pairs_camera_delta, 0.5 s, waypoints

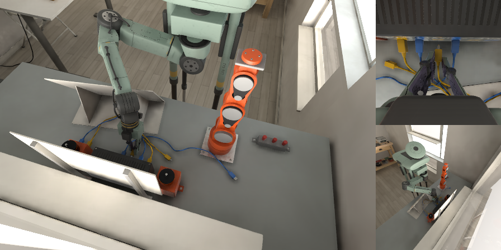R -228 97 868, -9 70 71, -96 -25 12, 15. Base. Camera 860, 3 -51 -86

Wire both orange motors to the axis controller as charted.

position x=-2 y=+6 z=-3 rotation rx=-0.5 ry=-0.2 rz=-0.5 grip=-15 | base forward=+0 left=+0 turn_left=+0.0
